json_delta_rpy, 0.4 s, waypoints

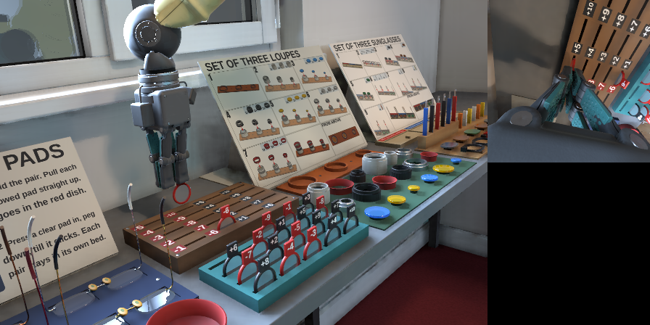R 745 23 68, 0 1 -100, -99 11 1, 3. Camera 198 463 294, 63 -72 -30, -77 -64 -8

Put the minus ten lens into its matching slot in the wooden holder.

{"arm": {"position": {"x": -0.5, "y": 0.3, "z": -14.5}, "rotation": {"roll": 0.1, "pitch": -0.4, "yaw": -0.3}, "grip": 0.00}}
